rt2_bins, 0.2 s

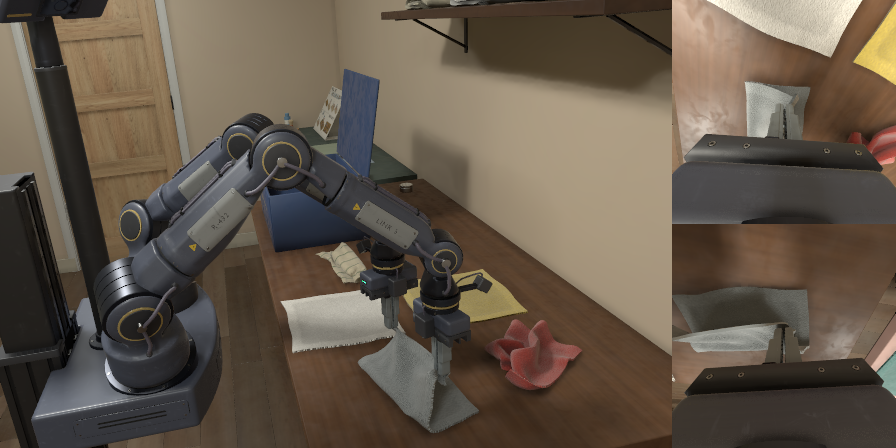R 572 -254 92, 0 0 -100, 23 -97 0, 3. L 535 -65 93, 0 0 -100, 97 24 0, 2. Base. Camera 231 -1137 711, 18 93 -33, 97 -21 -8

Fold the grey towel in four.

0 137 130 121 128 128 128 250 137 130 121 128 128 128 253 128 128 128
